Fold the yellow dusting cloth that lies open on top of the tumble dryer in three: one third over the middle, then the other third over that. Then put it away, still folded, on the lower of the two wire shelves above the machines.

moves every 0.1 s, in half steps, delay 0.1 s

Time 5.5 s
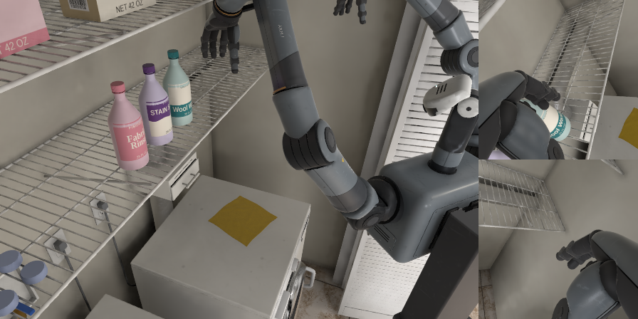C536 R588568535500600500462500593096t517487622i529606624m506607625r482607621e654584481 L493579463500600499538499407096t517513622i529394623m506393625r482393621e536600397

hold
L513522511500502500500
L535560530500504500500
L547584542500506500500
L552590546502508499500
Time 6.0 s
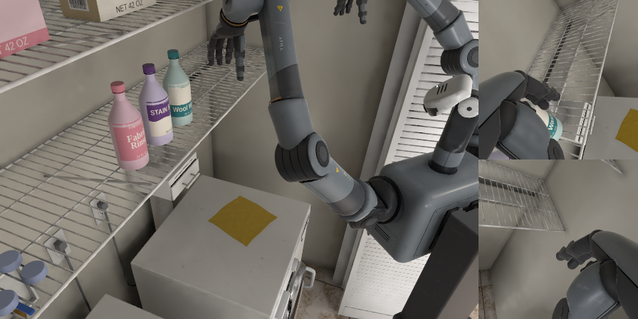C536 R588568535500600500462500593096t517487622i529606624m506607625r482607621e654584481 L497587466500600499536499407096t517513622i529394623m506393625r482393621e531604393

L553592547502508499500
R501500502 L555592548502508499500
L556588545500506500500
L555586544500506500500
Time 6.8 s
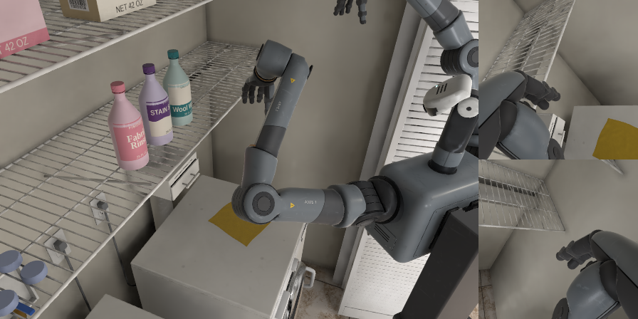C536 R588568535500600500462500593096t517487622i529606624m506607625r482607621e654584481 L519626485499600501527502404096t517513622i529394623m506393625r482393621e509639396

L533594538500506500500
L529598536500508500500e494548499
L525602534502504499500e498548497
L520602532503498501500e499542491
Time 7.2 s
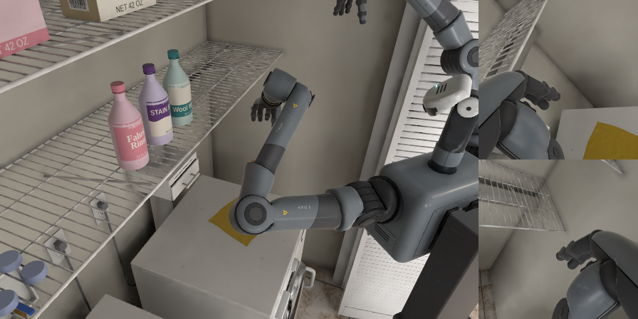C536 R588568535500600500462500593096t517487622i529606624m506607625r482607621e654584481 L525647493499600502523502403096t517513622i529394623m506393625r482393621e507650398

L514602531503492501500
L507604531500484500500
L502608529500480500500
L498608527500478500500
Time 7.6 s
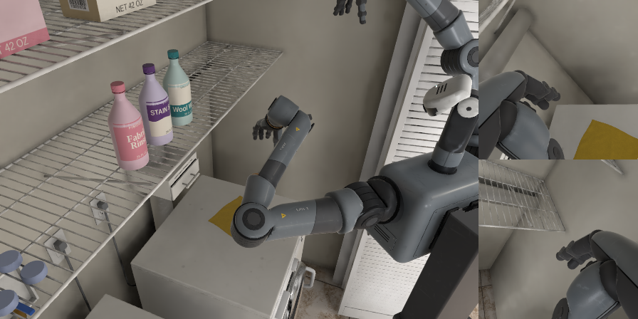C536 R588568535500600500462500593096t517487622i529606624m506607625r482607621e654584481 L527670500499600502531502405096t517513622i529394623m506393625r482393621e507656396

L491608524500478500500
L486606523500480500500
L482606520502480499500
L479606520502478499500
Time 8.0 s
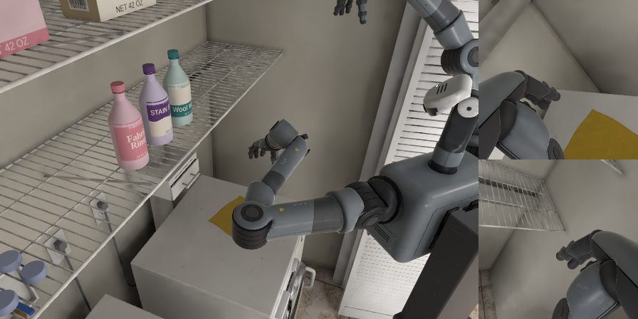C536 R588568535500600500462500593096t517487622i529606624m506607625r482607621e654583481 L525693505499600502545502411096t517513622i529394623m506393625r482393621e507656396

L475606520500478500500
L475608520501480502500
L477608519501480502500
L475606517500480500500
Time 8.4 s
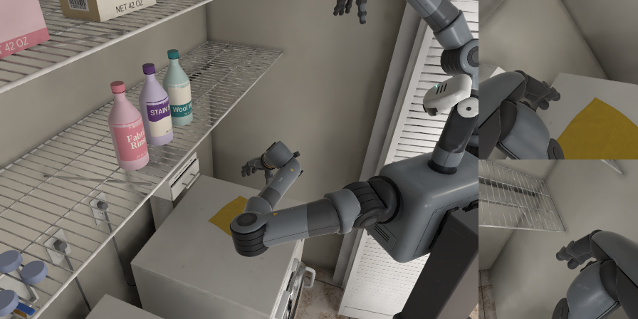C536 R588568535500600500462500593096t517487622i529606624m506607625r482607621e654583481 L520716509499600502558502419096t517513622i529394623m506393625r482393621e507669401

L475606517500480500500
L477604519500480500500
L477604519501480502500e521560527
L477604519501480502500e522554529
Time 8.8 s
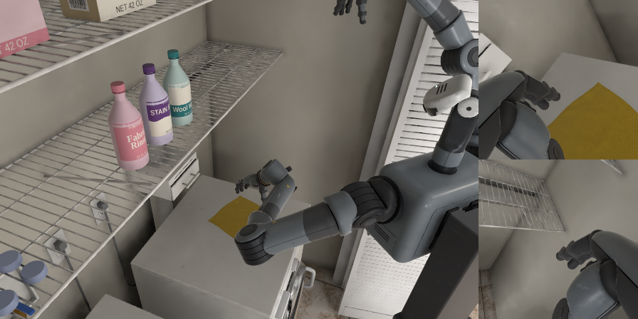C536 R588568535500600500462500593096t517487622i529606624m506607625r482607621e654583481 L515739513499600502570502429096t517513622i529394623m506393625r482393621e511684406

L482578513500484500500
L491534505
hold
hold
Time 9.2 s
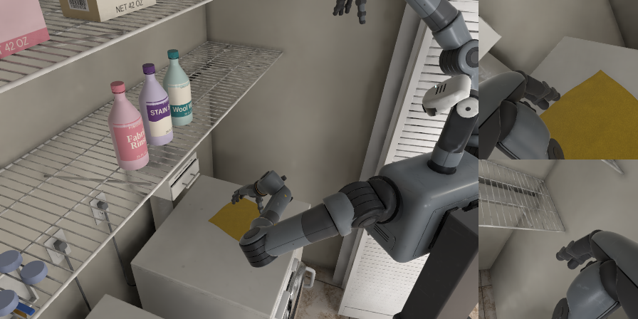C536 R588568535500600500462500593096t517487622i529606624m506607625r482607621e653584481 L512752516499600501576502435096t517513622i529394623m506393625r482393621e515693410

hold
hold
hold
L498498501
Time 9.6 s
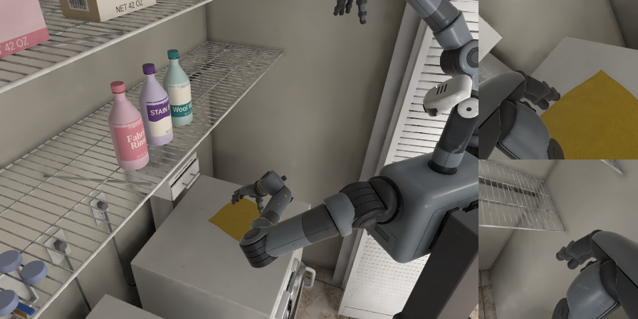C536 R588568535500600500462500593096t517487622i529606624m506607625r482607621e653584481 L512752515498600502576502435096t517513622i529394623m506393625r482393621e515692410

hold
hold
hold
L500504500
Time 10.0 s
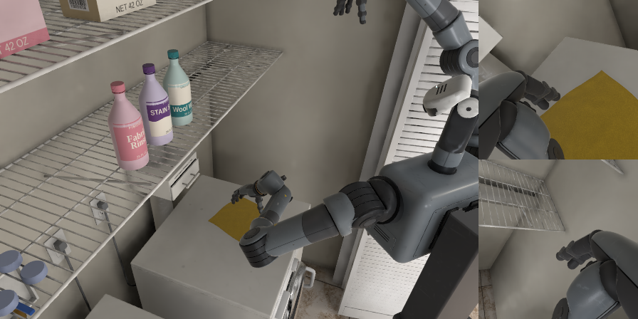C536 R588568535500600500462500593096t517487622i529606624m506607625r482607621e653584481 L511752515498600501576502435096t517513622i529394623m506393625r482393621e515692410

L491528505
L482554513
L477566516
L479566515500498500500
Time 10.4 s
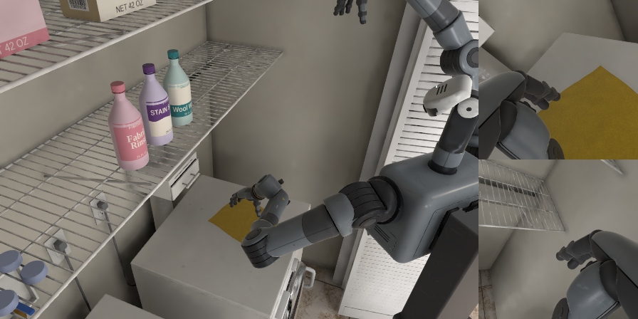C536 R588568535500600500462500593096t517487622i529606624m506607625r482607621e653584481 L509759517499600501576502435096t517513622i529394623m506393625r482393621e516695411

L486558511
L491546508
L495536503e508510509
L498530501e507506507
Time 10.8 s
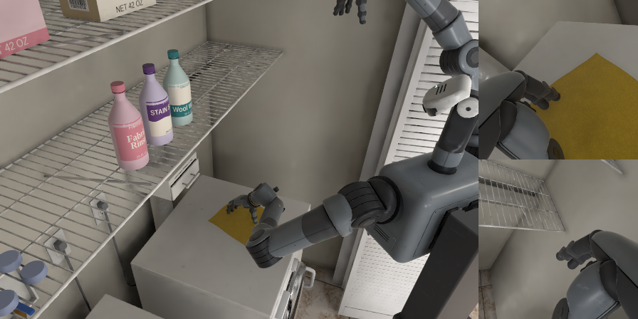C536 R588568535500600500462500593096t517487622i529606624m506607625r482607621e653584481 L506771519499600501577502436096t517513622i529394623m506393625r482393621e520700415

L500528500e508510505
L502528499e509510504
L502518499
L501514497500500500500
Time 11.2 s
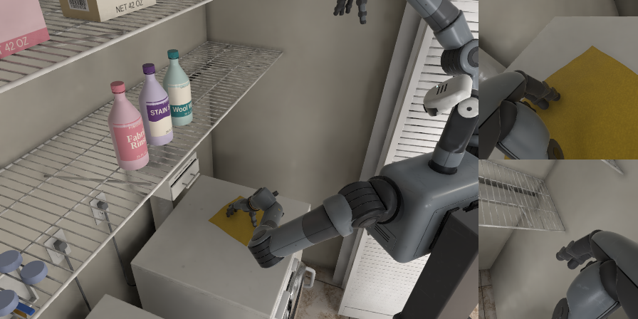C536 R588568535500600500462500593096t517487622i529606624m506607625r482607621e654584481 L505775520498600502577503436096t516514622i529394623m506393624r482393621e521702417

hold
hold
L501510497
L506508494t501498501
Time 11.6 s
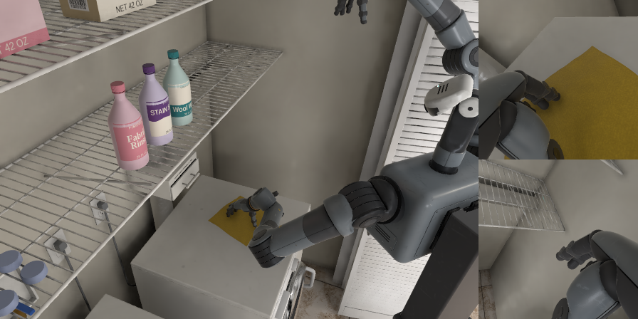C536 R588568535500600500462500593096t517487622i529606624m506607625r482607621e654583481 L505775520498600502577503436096t516514621i529394623m506393624r482393621e521702417

L528508485500494500500
L556508473500486500500t502498501
L572508468500484500500
L573508467500484500500m500501501
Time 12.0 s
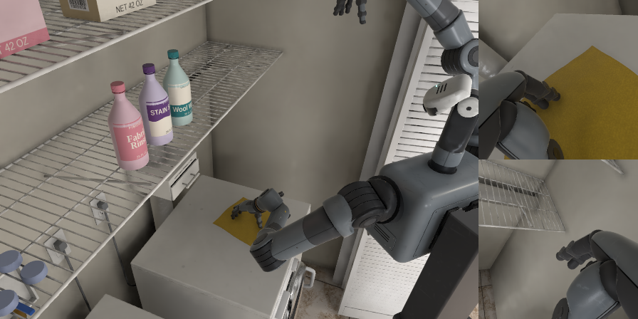C536 R588568535500600500462500593096t517487622i529606624m506607625r482607621e654583481 L513775517498600502581503441096t516513622i529394623m506392624r482393621e523703415

L573508467500484500500e520524487
L573508467500484500500t501500500
L572508468498484501500m500502500
L572508468498484501500
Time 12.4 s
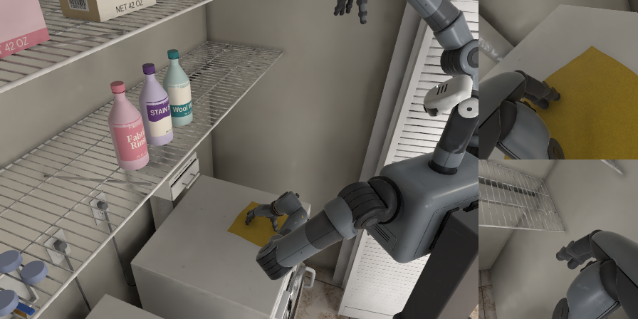C536 R588568535500600500462500593096t517487622i529606624m506607625r482607621e654584481 L528775510498600502587503450096t517512622i529394623m506392625r482393621e527708412

L573506467500484500500
L568506470500486500500
L542506481498490501500m500502501
L516506492
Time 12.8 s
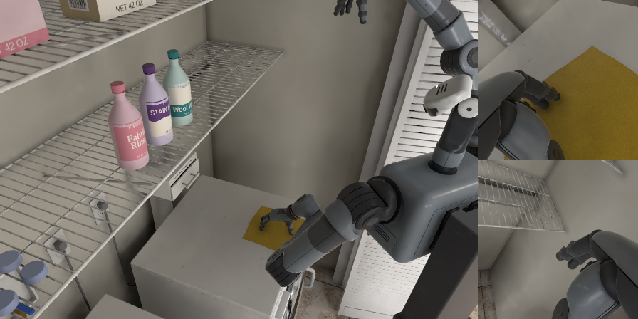C536 R588568535500600500462500593096t517487622i529606624m506607625r482607621e653584481 L542776504498600502591503460096t517513622i529394623m506393624r482393621e534714410

L502506496
Lm500502500
hold
hold
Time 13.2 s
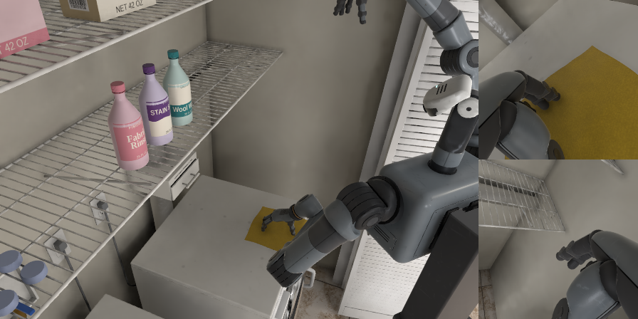C536 R588568535500600500462500593096t517487622i529606624m506607625r482607621e654584481 L543776504497600501592503461096t518513622i529394623m506393625r482393621e535715410

L504506495
L507506496t499500500e497496499
hold
L502504496
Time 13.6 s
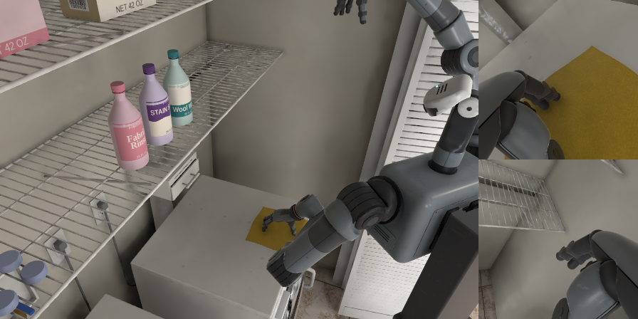C536 R588568535500600500462500593096t517487622i529606624m506607625r482607621e654584481 L544776504497600501592503461096t517513622i529394623m506393624r482393621e535715410

L501488497t500499500
L501470497501500502500t500497501i500502501m500503500r500502500
L505460497503500505500t500493502i499507501m500507500r501508500
L514464492504500510500t500488502i499511501m500512500r501512500
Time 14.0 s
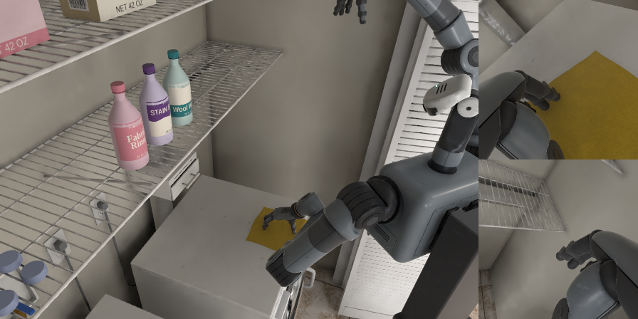C536 R588568535500600500462500593096t517487622i529606624m506607625r482607621e654583481 L544772503497600502592504461096t517512622i529395624m506395625r482394621e534714410

L527480486506500517500t500484501i499512500m500512500r501512500
L541496482511500526500i499512500m500512500r501512500
L549504480513500529500t500492499i500505500m500505500r500505500
L550504479513500532500i500505500m500505500r500505500e523518511
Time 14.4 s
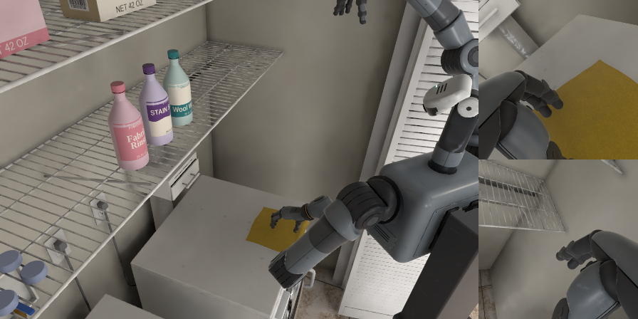C536 R588568535500600500462500593096t517487622i529606624m506607625r482607621e654583481 L550768500482598508590520461068t517495624i527411625m506410625r484410621e536716409

L547506478513498532500t500489500i499507500m500504500r500503500
L546506479513498529500t500499500i500501500m500502500r500501500
L549508480513500529500i500501500m500501500r500502500e543524504
L549508480513500529500i500498500e553526498
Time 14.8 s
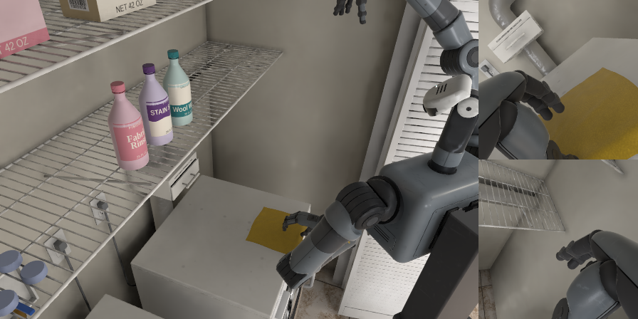C536 R588568535500600500462500593096t517487622i529606624m506607625r482607621e654584481 L559769496460590517583544465058t517489624i527415625m506414625r484412621e542720412

L547508478513500529500e560526494
L544506480512500528500e557522493
L529504487507500519500e537512496
hold
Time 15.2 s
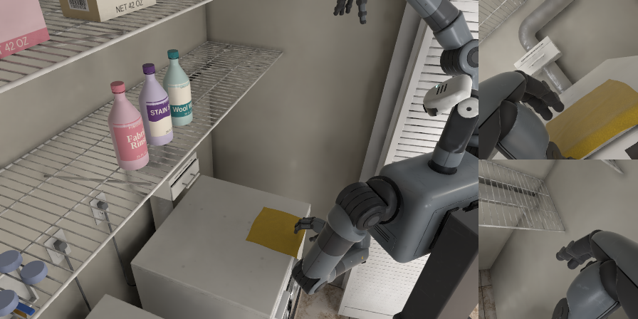C536 R588568535500600500462500593096t517487622i529606624m506607625r482607621e654584481 L569770492442577525571563470062t517492623i527414625m506414625r484414621e554725411

hold
hold
hold
L498520501505500509500e515506498
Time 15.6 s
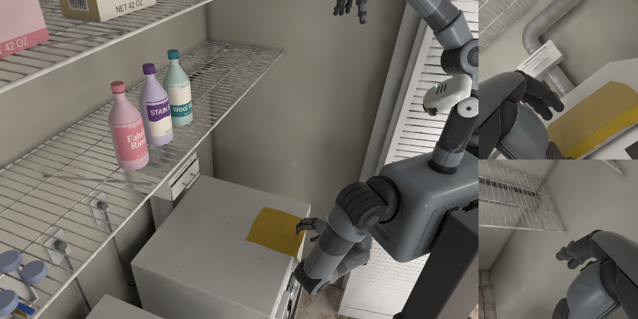C536 R588568535500600500462500593096t517487622i529606624m506607625r482607621e654583481 L569770492441576525570565470062t517492623i527414625m506414625r484414621e556726411

L496538500509500518500e532510499
L490538504507500519500e537510499
L484530508507500515500e528506497
R500500500 L479518508e514504496
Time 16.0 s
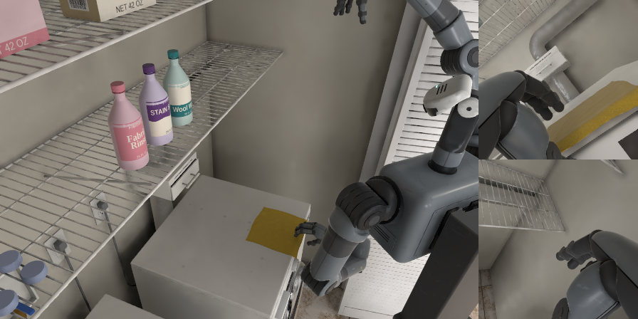C536 R588568535500600500462500593096t517487622i529606624m506607625r482607621e654584481 L567776493432568529562574473062t517492623i527414625m506414625r484414621e561727411

L475506508501500502500e501500494
L473500510e496498493
L476500510t500497500i500503500m500503500r500503500e496498493
L487496506t500496500i500502500m500501500e497500495
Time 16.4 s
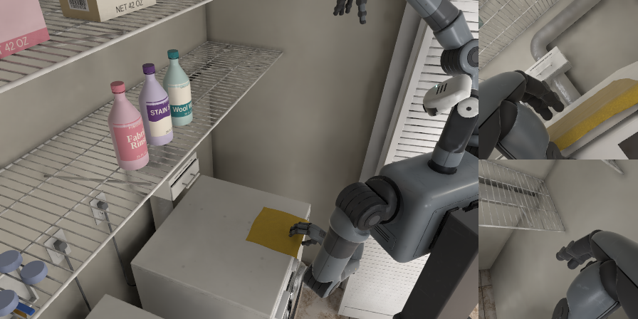C536 R588568535500600500462500593096t517487622i529606624m506607625r482607621e654584481 L562778495431566529561575474062t517492623i527414625m506414625r484414621e563728410

L498492501t500492500i500504500m500502500r500505500e499500494
L503490498t500496500i500504500m500504500e505500492
L505490497i500502500m500501500r500505500e506500491
L506488499t500495500i500504500m500503500r500505500e505500492
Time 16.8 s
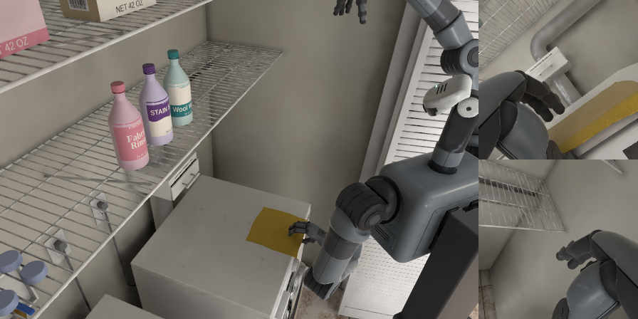C536 R588568535500600500462500593096t517487622i529606624m506607625r482607621e654584481 L561776495431566529561575474052t517486623i527419625m506417625r484419621e563727408

L503490498t500496500i500504500m500504500
L503490498i500505500m500505500r500505500
L503490498t500497500i500505500m500505500r500505500
L504494500498500497500t500497500i500505500m500505500r500505500
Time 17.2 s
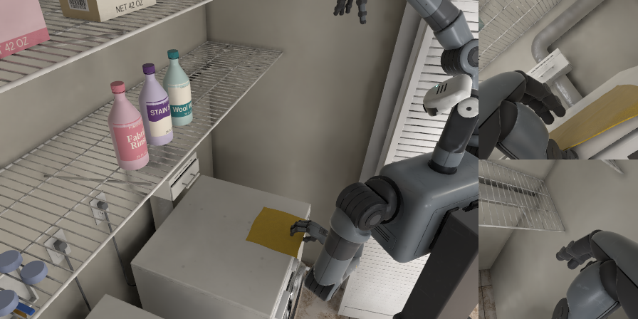C536 R588568535500600500462500593096t517487622i529606624m506607625r482607621e654584481 L562774495431566529561575474044t517482623i526423625m506421625r485425621e563727407

L503500498497500495500t500497500i500505500m500505500r500505500
L502502499498500492500t500497500i500505500m500505500r500504500
L502502499496500490500t499496500i500505500m500505500r500505500
L502502499496500490500i500505500m500505500r500504500
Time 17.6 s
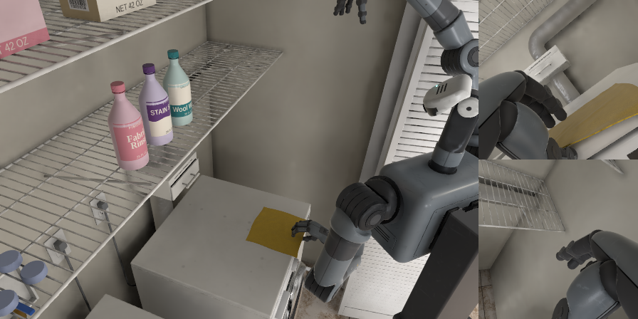C536 R588568535500600500462500593096t517487622i529606624m506607625r482607621e654584481 L563774494434570528565571473034t517479623i526429625m506428625r485430621e563727406

L502502499496500490500t500496500i500505500m500505500r500505500
L502502499495500491500t500496500i499505500m500505500r500504500
L502502499496500493500t500493500i499505500m500505500r500505500
L503502501498500492500t500496500i500505500m500505500
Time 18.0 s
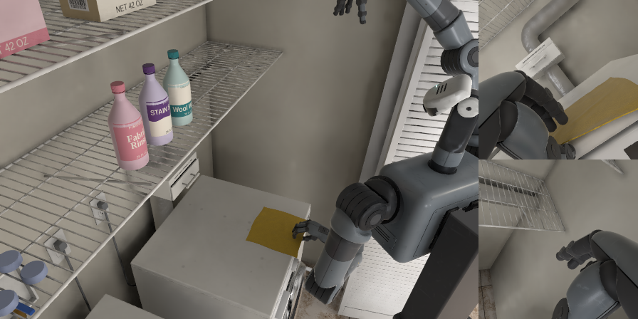C536 R588568535500600500462500593096t517487622i529606624m506607625r482607621e654584481 L563775494439575526569566471023t517474624i525435625m506434625r486436621e563727404

L503502501496500490500t500496500i499506500m500506500r500505500
L503500498496500490500t500496500m500506500
L503500498496500493500t500495500i499506500m500506500r500505500
L502502499496500493500t500495500i499506500m500506500r500505500
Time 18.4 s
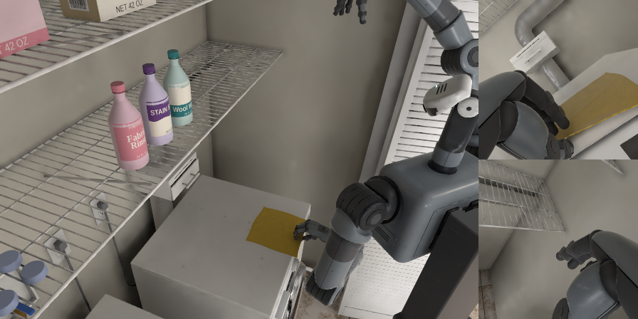C536 R588568535500600500462500593096t517487622i529606624m506607625r482607621e654584481 L564775494444580524573561469011t517469624i525441625m506441625r486441621e563727403

L502502499496500490500t500495500i499506500m500506500r500505500
Lt500495500i499507499m500506499r500506500
Lt500495500i499507499m500506500r501506500
Lt500495500m500506500r501506500
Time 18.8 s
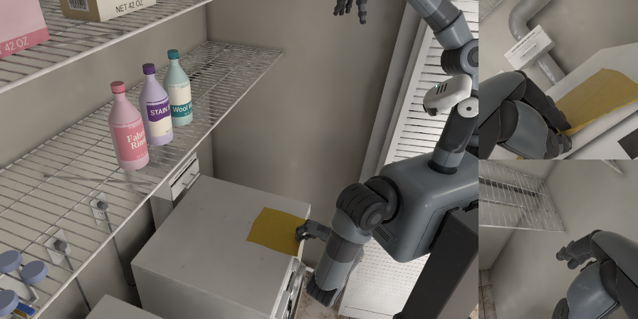C536 R588568535500600500462500593096t517487622i529606624m506607625r482607621e654584481 L564775494448583522576556468000t517464624i524448625m506448625r487448621e563727402

Lt500493500
Lt501494499m500502499
Lt501489497i500505498m500504498
Lt502484495i499508497m500506497
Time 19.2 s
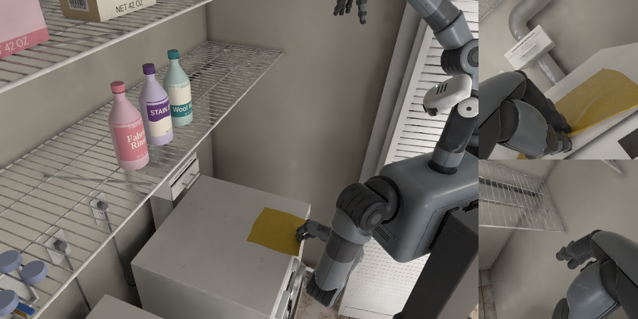C536 R588568535500600500462500593096t517487622i529606624m506607625r482607621e654584481 L564775494448583522576556468000t516464625i524450625m506450626r487452621e563727402

Lt502483495
hold
L502502499
hold
hold
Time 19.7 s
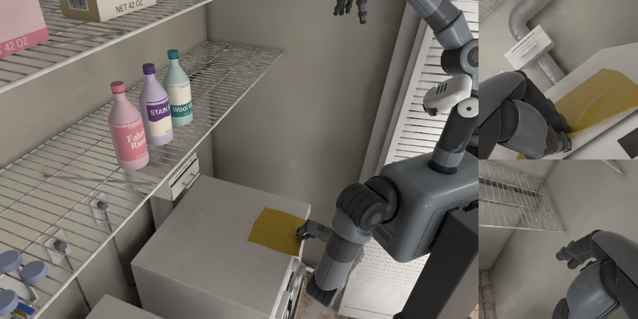C536 R588568535500600500462500593096t517487622i529606624m506607625r482607621e654584481 L565776494448583522576556468000t516464625i524451625m506450626r487453621e563727402

hold
hold
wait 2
L497498502494502487500
L494496501486504473500
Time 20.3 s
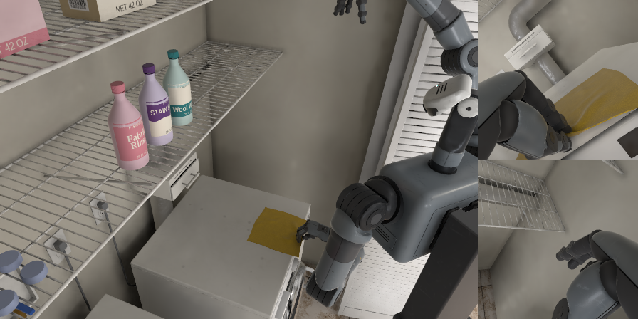C536 R588568535500600500462500593096t517487622i529606624m506607625r482607621e654584481 L565776493449583522577556468000t516464625i524451625m506450626r487453621e564727402

L492496502485506467500
L492496502485504467500
L492496502486504469500
L495498503486504469500
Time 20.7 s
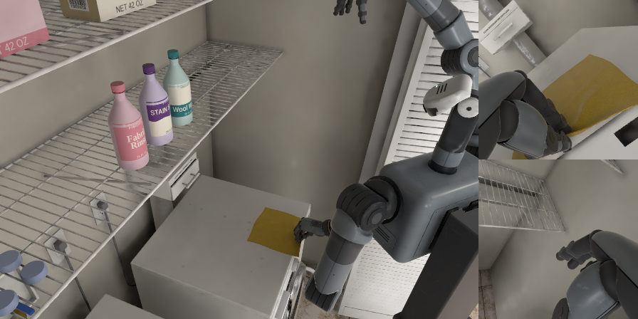C536 R588568535500600500462500593096t517487622i529606624m506607625r482607621e654584481 L564775494471595513586532460000t516464625i524451625m506450626r487453621e561726398

L495498503486504469500e490496495
L493496504486506469500
L489496505484508470500
L487496506482510471500
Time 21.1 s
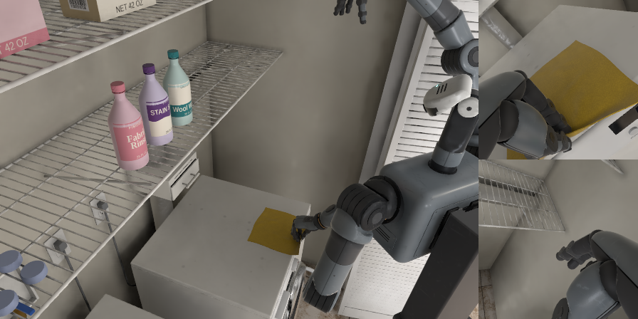C536 R588568535500600500462500593096t517487622i529606624m506607625r482607621e654583481 L563775494494600503589506454000t516464625i524451625m506450626r487453621e560725396

L488494507483512473500
L488494507483514473500
L485494507483514473500
L484494508483512473500
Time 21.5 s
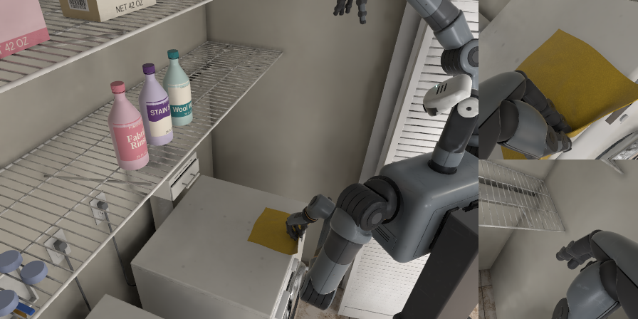C536 R588568535500600500462500593096t517487622i529606624m506607625r482607621e654583481 L562774495515598489583481447000t516464625i524451625m506450626r487453621e557725398

L477496509482508471500
L472496512479506470500
L469494514479504473500
L468494517479504473500e476496550
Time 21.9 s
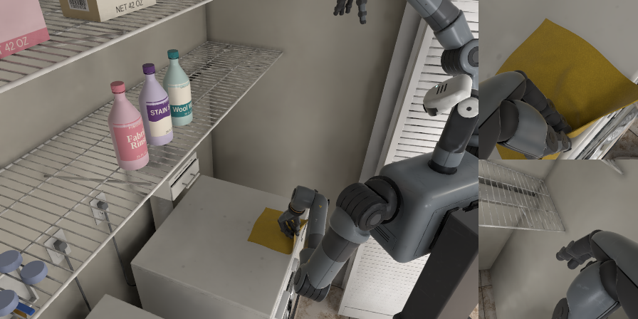C536 R588568535500600500462500593096t517487622i529606624m506607625r482607621e654583481 L557773497535590475573457447000t516464625i524451625m506450626r487453621e554725404

L467494515483500475500
L466494514487496482500
L468496513491492485500
L468498513492490486500
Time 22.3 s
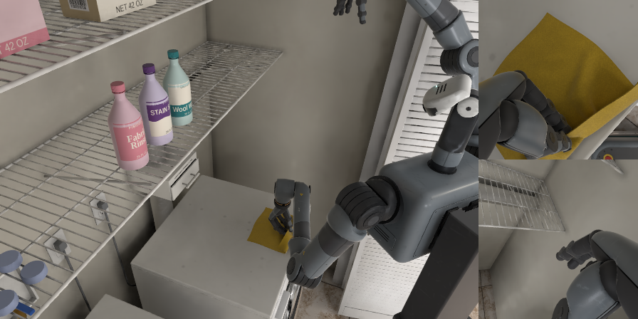C536 R588568535500600500462500593096t517487622i529606624m506607625r482607621e654584481 L551771500549580465565440454000t516464625i524451625m506450626r487453621e550724414

L468500513493490493500
L468502513495490496500
L471502513498490497500
L471504511498490497500
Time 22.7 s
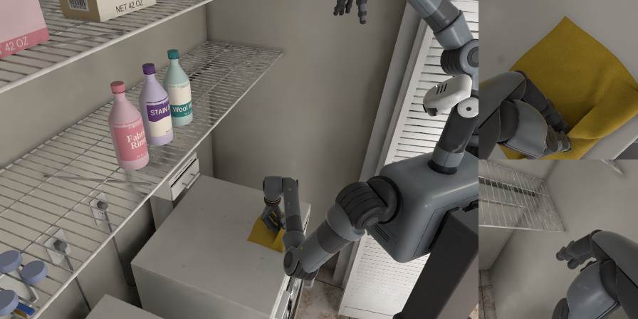C536 R588568535500600500462500593096t517487622i529606624m506607625r482607621e654584481 L544771502557575466564434462000t516464625i524451625m506450626r487453621e548723419

L471502511499490498500
L473502510499492498500
L483500506499494498500
hold
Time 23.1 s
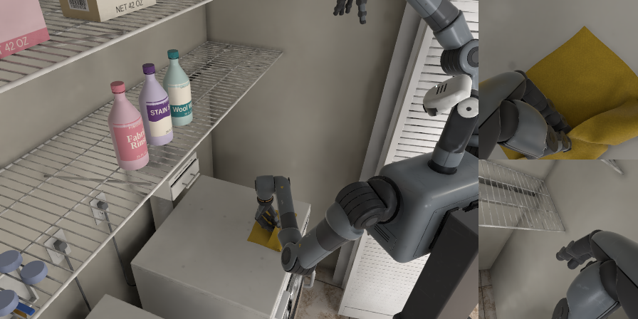C536 R588568535500600500462500593096t517487622i529606624m506607625r482607621e654584481 L538771505561573469565432466000t516464625i524451625m506450626r487453621e547721423

hold
hold
hold
L496500500500490500500
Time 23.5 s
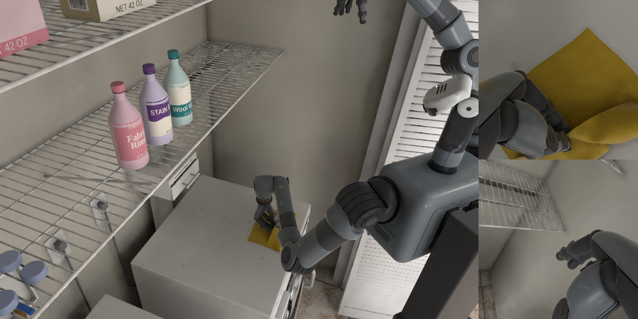C536 R588568535500600500462500593096t517487622i529606624m506607625r482607621e654584481 L538771505561573469565432467000t516464625i524451625m506450626r487453621e547721423

L489500502500478500500
L488498503500474500500
L488498503500474500500
L489498502500474500500
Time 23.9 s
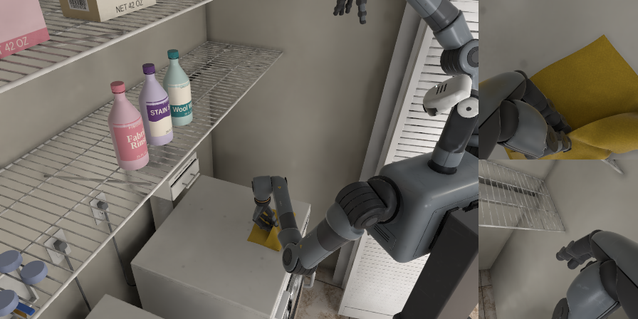C536 R588568535500600500462500593096t517487622i529606624m506607625r482607621e654584481 L536771506565573479569432477000t516464625i524451625m506450626r487453621e548722423

L489498502500476500500
L494498501500484500500
hold
hold
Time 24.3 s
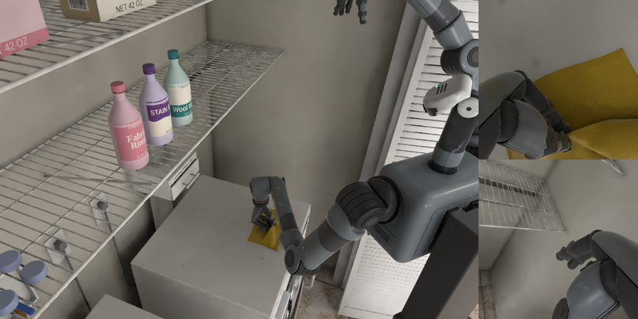C536 R588568535500600500462500593096t517487622i529606624m506607625r482607621e654584481 L534771506567573488572432487000t516464625i524451624m506450626r487453621e550723423

hold
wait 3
L512500497503504501500
L526500496506508501500
L532502495507510503500
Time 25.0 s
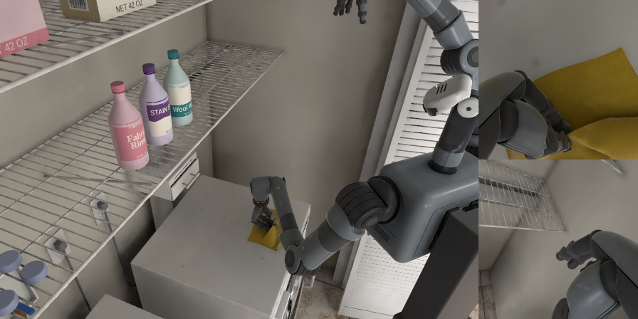C536 R588568535500600500462500593096t517487622i529606624m506607625r482607621e654584481 L535771506567573488572432486000t516464625i524451624m506450626r487453621e550723422

L532500495507510503500
L532502495506508501500
L530500496507508500500
L529502494507510500500
